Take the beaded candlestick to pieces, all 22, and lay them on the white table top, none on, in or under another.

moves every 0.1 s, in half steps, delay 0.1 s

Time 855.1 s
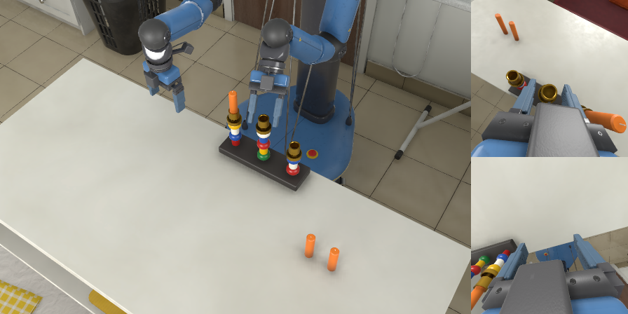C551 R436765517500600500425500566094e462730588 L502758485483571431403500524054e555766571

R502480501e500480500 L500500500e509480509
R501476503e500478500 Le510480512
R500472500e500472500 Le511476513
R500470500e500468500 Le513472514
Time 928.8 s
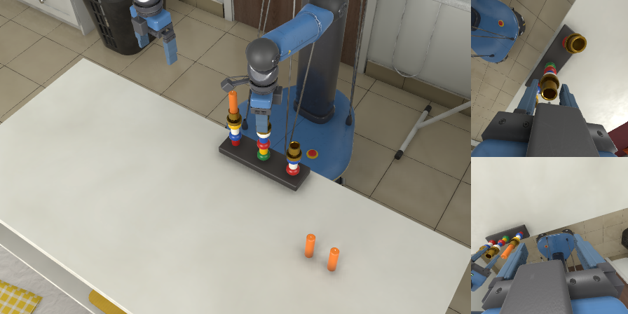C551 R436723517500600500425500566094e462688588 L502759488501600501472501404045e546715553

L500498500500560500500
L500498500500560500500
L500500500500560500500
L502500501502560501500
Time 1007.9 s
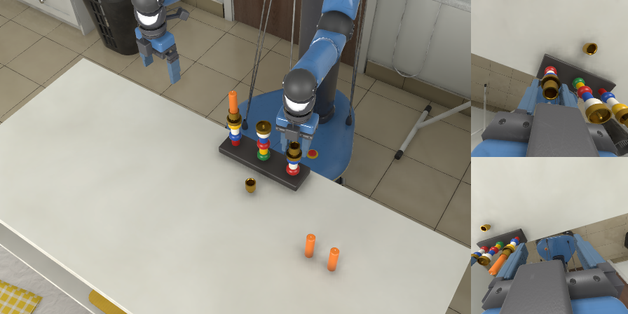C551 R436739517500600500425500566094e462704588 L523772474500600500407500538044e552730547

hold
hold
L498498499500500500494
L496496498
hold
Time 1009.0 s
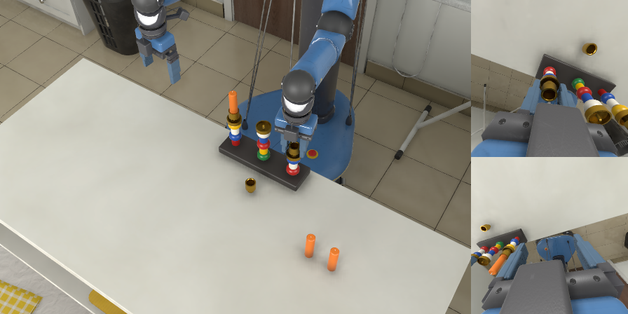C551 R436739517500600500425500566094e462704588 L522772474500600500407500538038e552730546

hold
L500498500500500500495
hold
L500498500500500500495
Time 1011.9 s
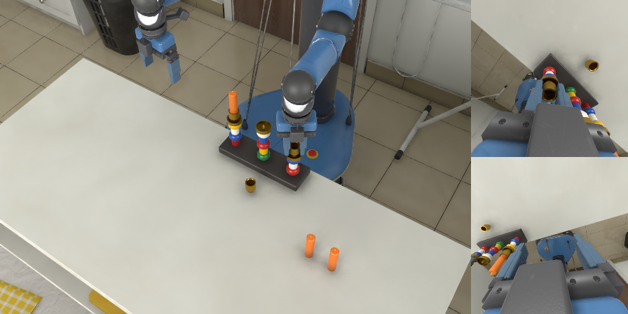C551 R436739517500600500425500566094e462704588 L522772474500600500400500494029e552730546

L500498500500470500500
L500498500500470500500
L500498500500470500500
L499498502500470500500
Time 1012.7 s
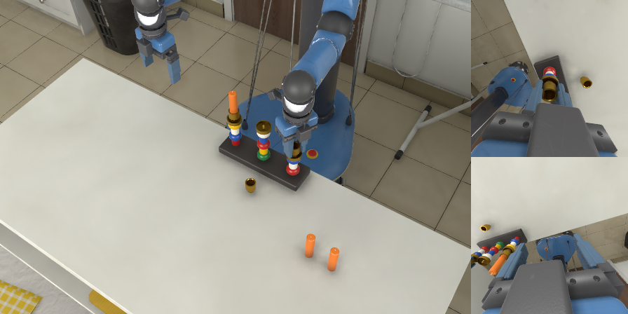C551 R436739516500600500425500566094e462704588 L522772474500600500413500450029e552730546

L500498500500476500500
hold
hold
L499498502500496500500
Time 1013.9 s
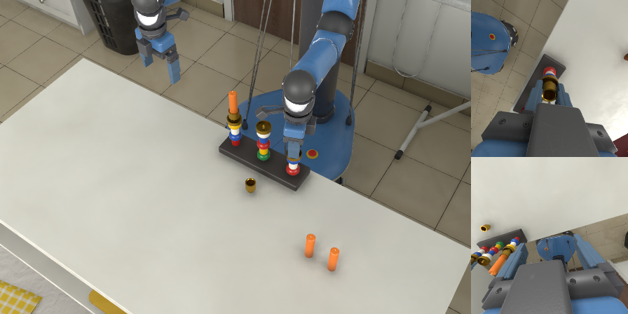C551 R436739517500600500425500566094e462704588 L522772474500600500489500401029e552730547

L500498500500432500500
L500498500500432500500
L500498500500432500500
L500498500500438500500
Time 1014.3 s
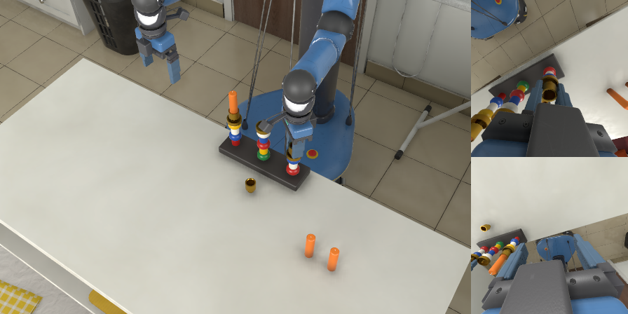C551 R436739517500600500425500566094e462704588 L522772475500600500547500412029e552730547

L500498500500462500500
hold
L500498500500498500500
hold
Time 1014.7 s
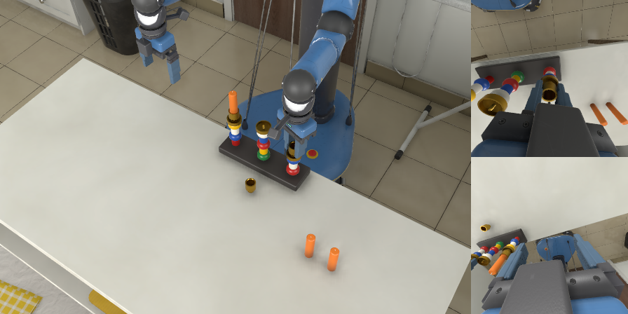C551 R436739517500600500425500566094e462704588 L522772475500600500561500421029e552731547

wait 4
L500496500
hold
L500500500
hold
hold
hold
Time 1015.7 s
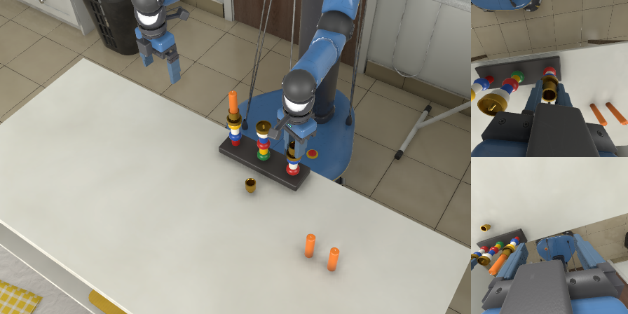C551 R436739517500600500425500566094e462704588 L522772475500600500561500421029e552730547

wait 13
L500500500500500500516
hold
hold
hold
hold
hold
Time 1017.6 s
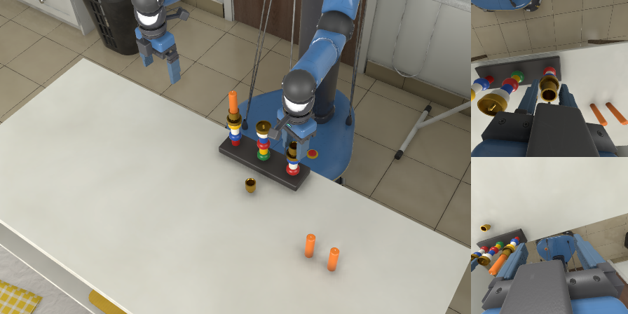C551 R436739517500600500425500566094e462704588 L522772475500600500561500421045e552731547

hold
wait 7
L500498500500514500500
L500498500500538500500
L500500500500554500500
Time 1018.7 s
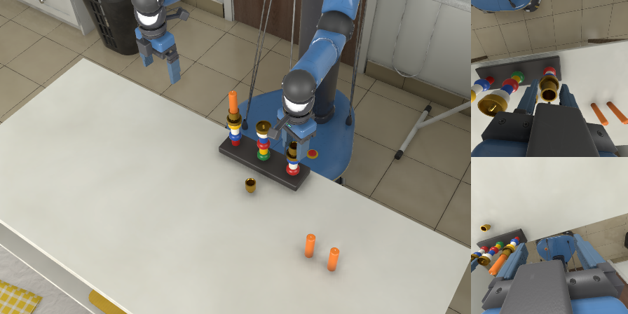C551 R436739517500600500425500566094e462704588 L522772475500600500554500416045e552730547

L500500500500560500500
L499500502500560500500
L499498502500560500500
L500498500500560500500
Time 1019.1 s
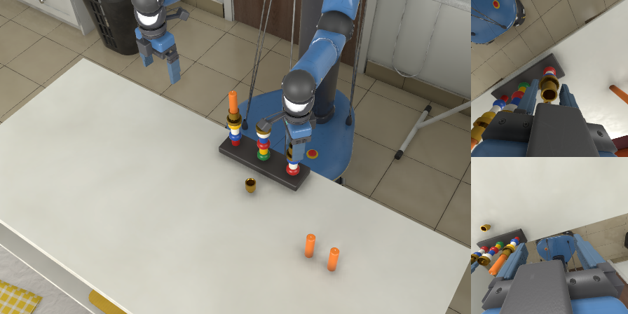C551 R436739517500600500425500566094e462704588 L522772475500600500511500401045e552730547

L500500500500560500500
L500500500500560500500
L500500500500558500500
L500498500500558500500
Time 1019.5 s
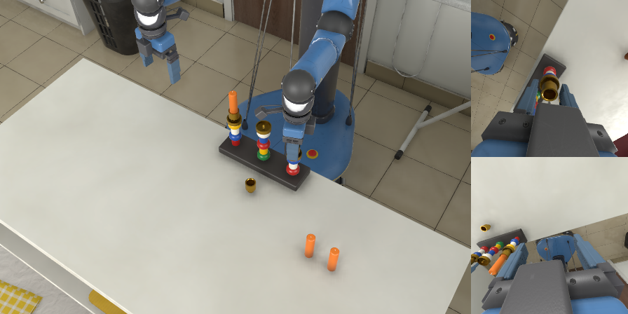C551 R436739517500600500425500566094e462704588 L522772475500600500465500406045e552730547

L500498500500560500500
L500500500500560500500
L500500500500560500500
L500498500500560500500
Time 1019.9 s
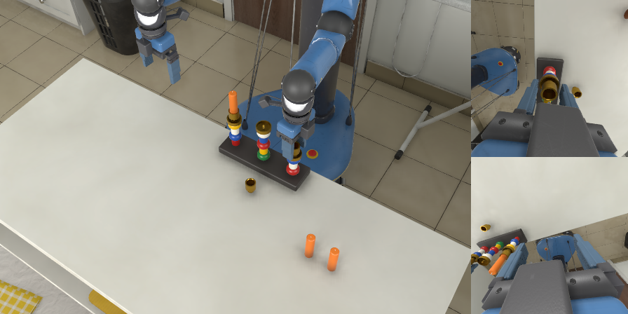C551 R436739517500600500425500566094e462704588 L522772474500600500427500432045e552730547

L500498500500560500500
L500500500500558500500
L502500501500558500500
L501500503500560500500
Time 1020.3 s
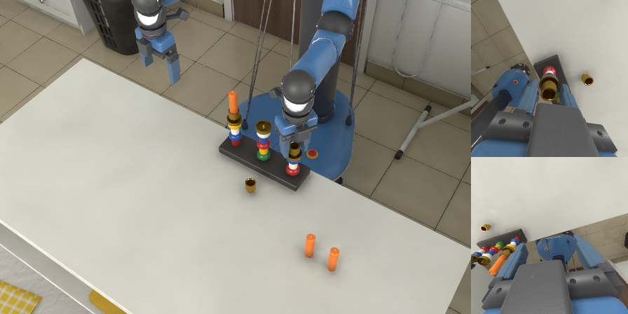C551 R436739517500600500425500566094e462704588 L522772474500600500404500472045e552730547

L499500502500560500500
L500498500500560500500
L500498500500560500500
L500500500500560500500
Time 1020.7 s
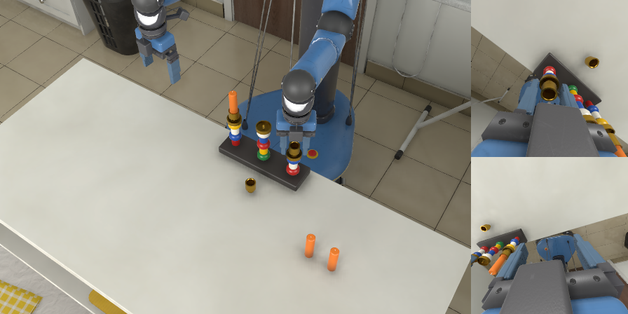C551 R436739517500600500425500566094e462704588 L522772474500600500402500518045e552730547

L500500500500560500500
L500498500500560500500
L499498502500558500500
L499500502500558500500
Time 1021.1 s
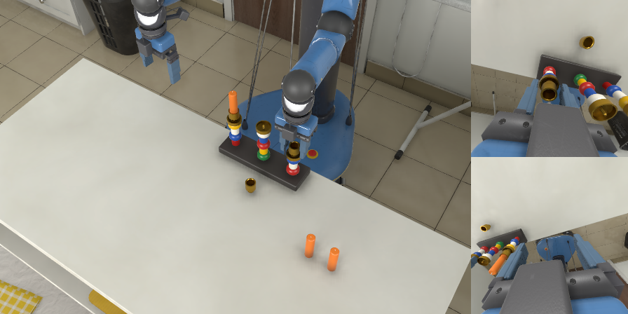C551 R436739517500600500425500566094e462704588 L522772474500600500420500560045e552730547

L500500500500546500500
L502500501500522500500
hold
hold
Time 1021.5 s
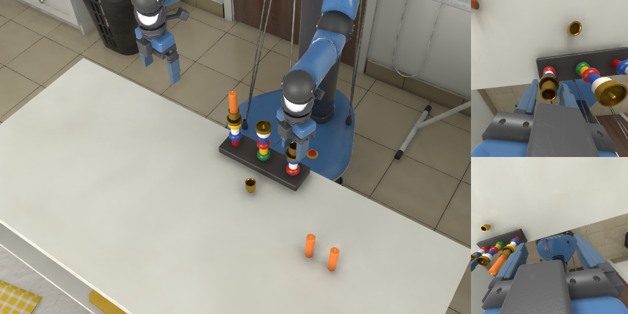C551 R436739517500600500425500566094e462704588 L522772474500600500439500579045e552730547

L501498498
hold
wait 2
L500500500500500500495
hold
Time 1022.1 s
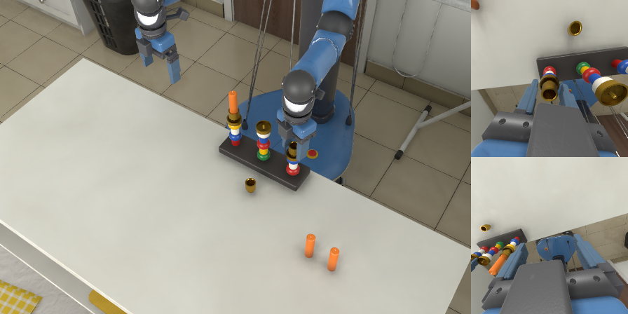C551 R436739517500600500425500566094e462704588 L522772474500600500439500579045e552730546

hold
L499498502500500500495
L499498502500500500495
L500500500500500500495
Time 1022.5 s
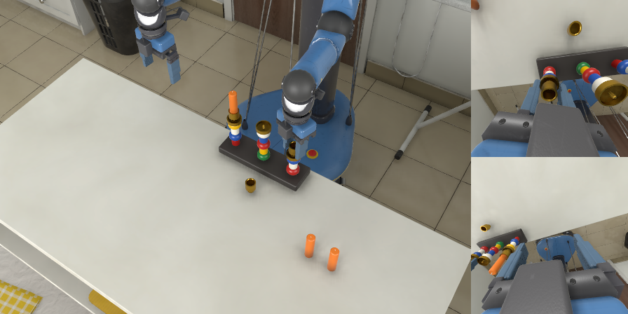C551 R436739517500600500425500566094e462704588 L522772474500600500439500579035e552730546

L502500501500500500495
L502500501500500500495
L500500500500500500495
hold
L500500500500500500495
hold
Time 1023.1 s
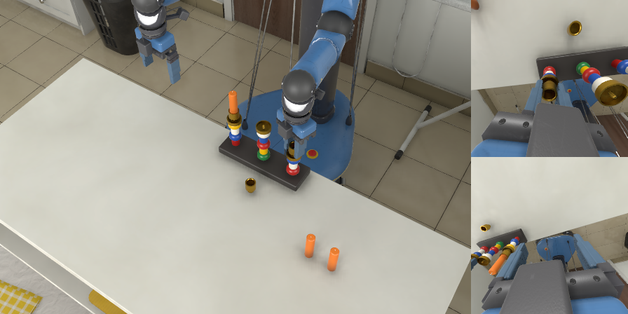C551 R436739517500600500425500566094e462704588 L522772474500600500439500579029e552730546

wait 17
L500500500500482500500
L500500500500450500500
L500500500500430500500
L500500500500424500500
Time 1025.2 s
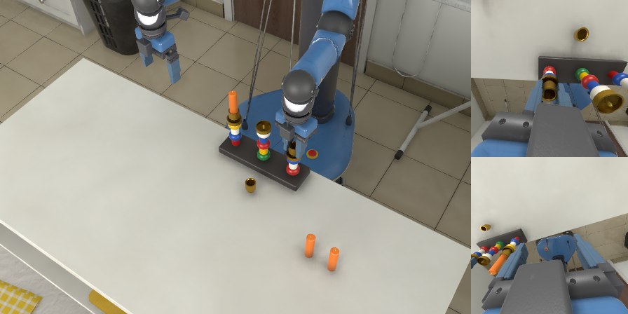C551 R436739517500600500425500566094e462704588 L522772474500600500417500555029e552730546

L500500500500422500500
L500500500500422500500
L500500500500424500500
L500500500500424500500
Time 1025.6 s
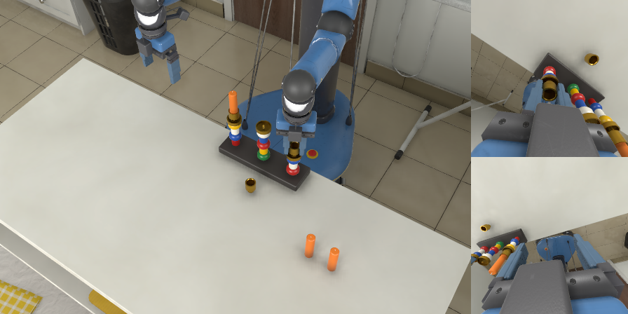C551 R436739517500600500425500566094e462704588 L522772474500600500400500499029e552730547

L500500500500422500500
L500500500500422500500
L500500500500424500500
L500500500500424500500
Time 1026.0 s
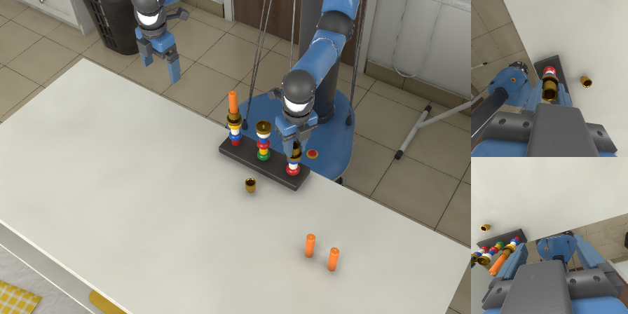C551 R436739517500600500425500566094e462704588 L522772474500600500418500443029e552730547

L500500500500422500500
L500500500500422500500
L500500500500422500500
L500500500500422500500
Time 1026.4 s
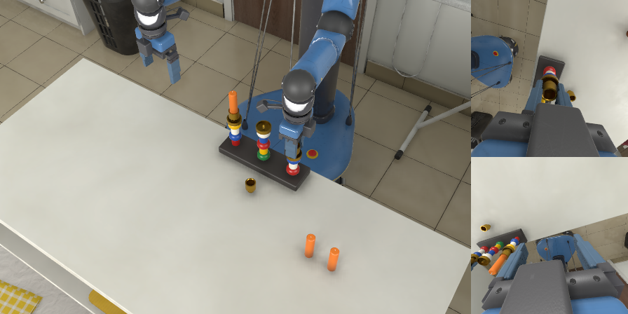C551 R436739517500600500425500566094e462704588 L522772474500600500465500406029e552730547

L500500500500424500500
L500500500500424500500
L500500500500422500500
L500500500500422500500
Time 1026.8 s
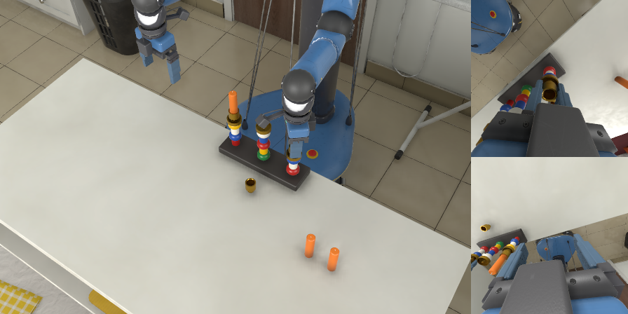C551 R436739517500600500425500566094e462704588 L522772474500600500524500403029e552730547

L500500500500424500500
L500500500500442500500
L500500500500472500500
hold
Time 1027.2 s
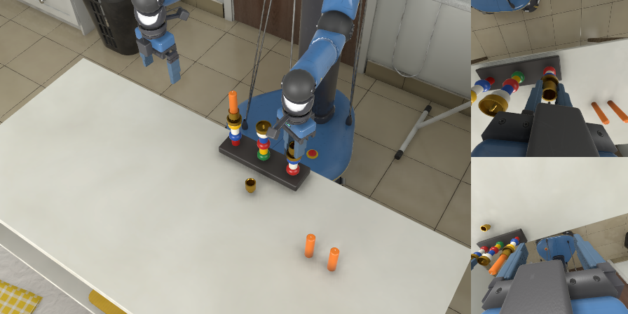C551 R436739517500600500425500566094e462704588 L522772474500600500561500421029e552730547

hold
hold
L500498500
hold
L498496499
hold
L500500500
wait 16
L500500500500500500516
hold
hold
hold
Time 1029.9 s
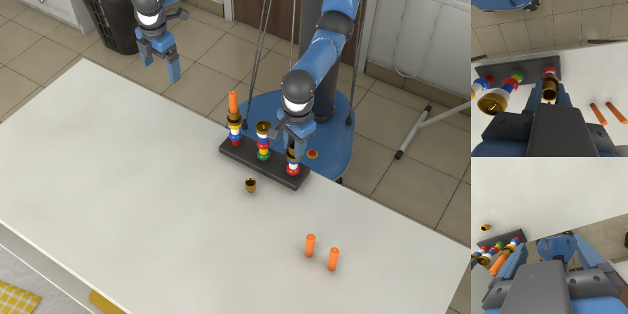C551 R436739517500600500425500566094e462704588 L522772474500600500561500421029e552730547

hold
hold
hold
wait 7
L500498500500506500500
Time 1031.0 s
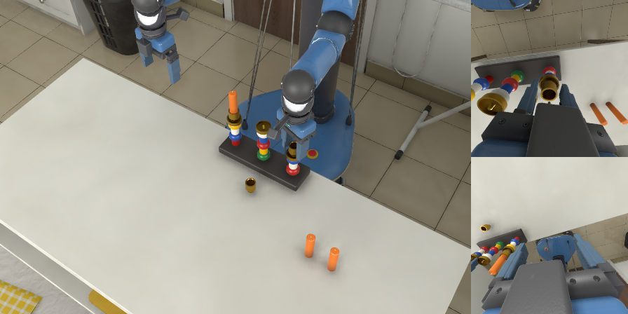C551 R436739517500600500425500566094e462704588 L522772474500600500561500421045e552730547

L500498500500528500500
L500500500500550500500
L502500501500558500500
L501500503500560500500
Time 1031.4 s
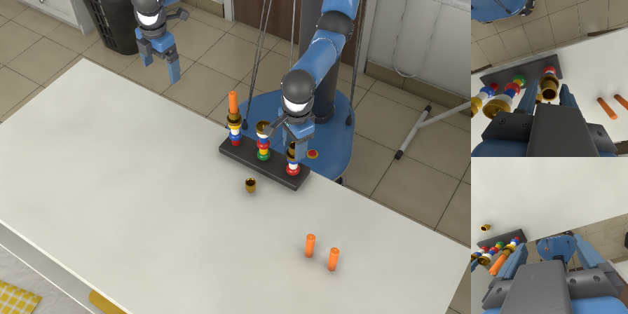C551 R436739517500600500425500566094e462704588 L522772474500600500538500408045e552730547

L499498502500560500500
L500498500500560500500
L500500500500560500500
L500500500500560500500
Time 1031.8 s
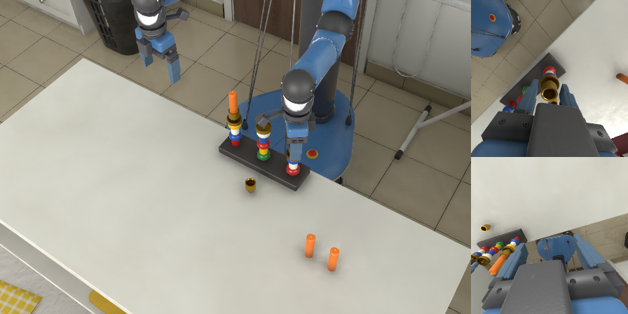C551 R436739517500600500425500566094e462704588 L522772474500600500492500400045e552730547

L502500501500560500500
L502500501500558500500
L500500500500558500500
L500498500500560500500
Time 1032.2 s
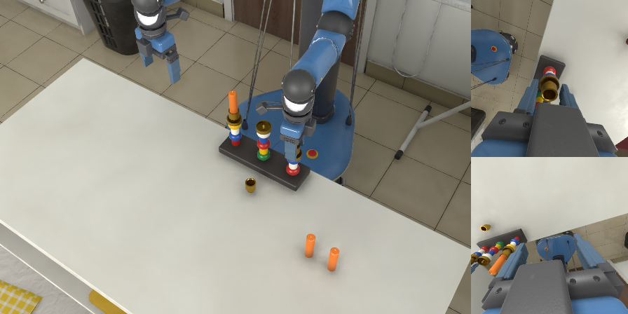C551 R436739517500600500425500566094e462704588 L522772474500600500449500414045e552731547

L500498500500560500500
L499500502500560500500
L499500502500560500500
L500498500500560500500
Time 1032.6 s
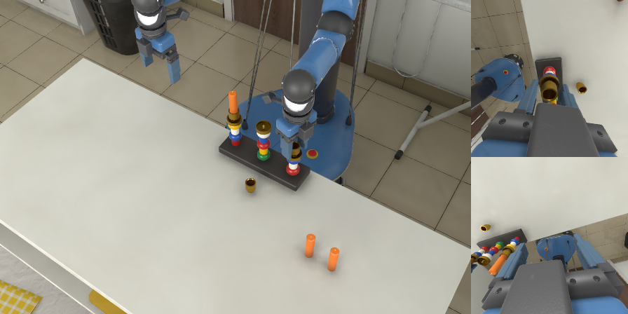C551 R436739517500600500425500566094e462704588 L522772475500600500415500447045e552731547

L500498500500558500500
L502500501500558500500
L502500501500560500500
L500500500500560500500
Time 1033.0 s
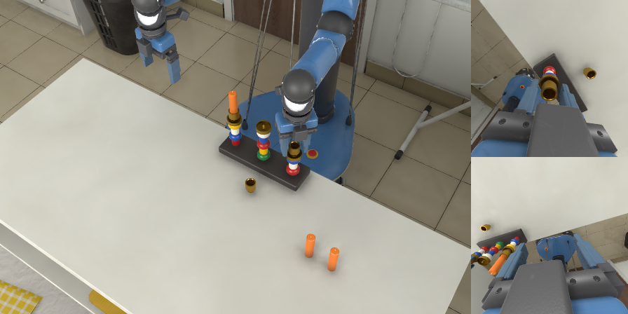C551 R436739517500600500425500566094e462704588 L522772474500600500400500490045e552731547

L500500500500560500500
L500498500500560500500
L500498500500560500500
L500500500500560500500
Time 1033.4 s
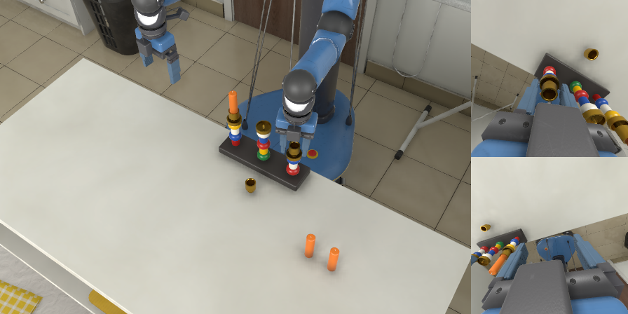C551 R436739517500600500425500566094e462704588 L522772474499600500407499536045e552730547

L500500500500558500500
L500498500500558500500
L499498502500554500500
L499500502500532500500
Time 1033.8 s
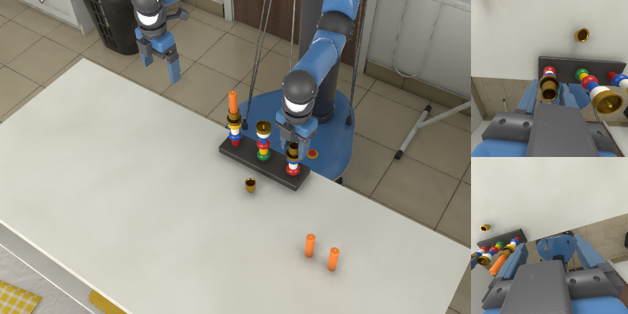C551 R436739517500600500425500566094e462704588 L522772474499600500432499573045e552730546

hold
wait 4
L502498501
hold
hold
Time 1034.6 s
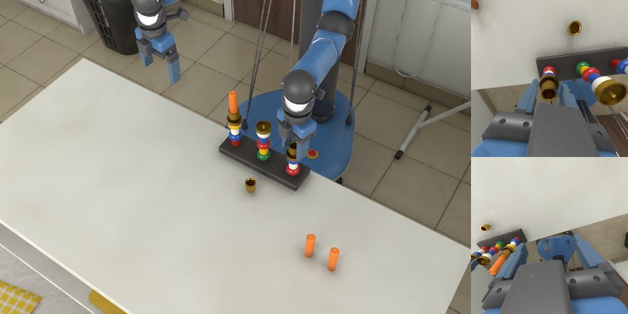C551 R436739517500600500425500566094e462704588 L522772474499600500439499579045e552730547

L500500500500500500495
hold
hold
L500498500500500500495
hold
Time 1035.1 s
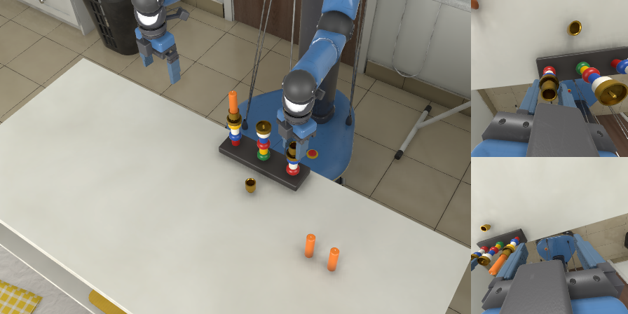C551 R436739517500600500425500566094e462704588 L522772474499600500439499579036e552730546

L500500500500500500495
hold
L500500500500500500495
hold
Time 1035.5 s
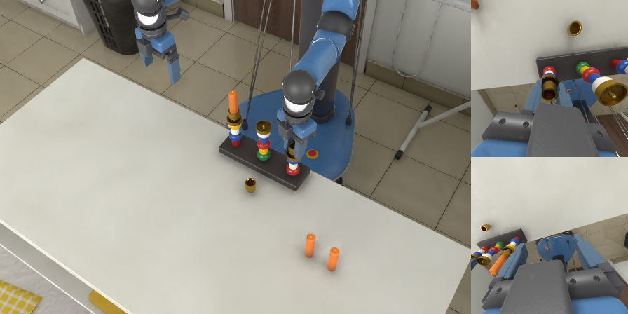C551 R436739517500600500425500566094e462704588 L522772474499600500439499579029e552730546

hold
hold
L500498500500500500495
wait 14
L500498500500494500500
L500498500500464500500
L502498501500436500500
